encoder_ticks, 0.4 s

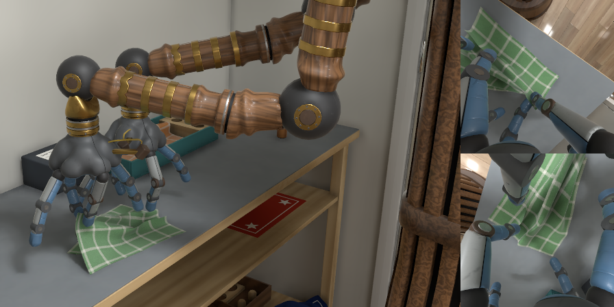R joints -56 38 16 42 -6 -77 53, 525 318 53, -4 6 -100, 99 -14 -5, 95, tips 0 -60 179, 140 0 161, 0 55 179, -139 0 161. L joints 0 0 33 99 -1 -101 -39, 454 493 80, -4 1 -100, -99 9 4, 0, tips 0 -7 175, 114 0 178, 0 -26 175, -114 0 177. Torso joints 609. Base. Camera -531 1216 700, 61 -70 -37, -75 -67 3
1407,2480,2228,2521,1982,1167,2649,95,0,-60,179,140,0,161,0,55,179,-139,0,161,2044,2047,2428,3179,2031,902,1610,0,0,-7,175,114,0,178,0,-26,175,-114,0,177,609,0,0,2048

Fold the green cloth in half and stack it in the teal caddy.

1377,2441,2209,2623,1977,1075,2629,95,0,-60,179,140,0,161,0,54,179,-140,0,160,2044,2049,2428,3176,2030,903,1609,0,0,-19,167,114,0,178,0,-9,166,-115,0,177,609,0,0,2048
